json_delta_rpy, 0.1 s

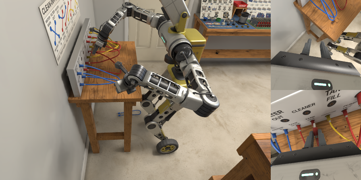R 546 -182 936, 51 -8 -85, -16 -99 0, 16. L 393 310 1014, 24 -51 -83, -90 -43 0, 31. Base. Camera 442 920 1590, -14 -71 -69, -99 15 4

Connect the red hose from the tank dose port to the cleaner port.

{"right": {"position": {"x": 3.4, "y": 1.4, "z": 1.2}, "rotation": {"roll": 0.1, "pitch": -0.1, "yaw": 0.6}, "grip": 0.00}}
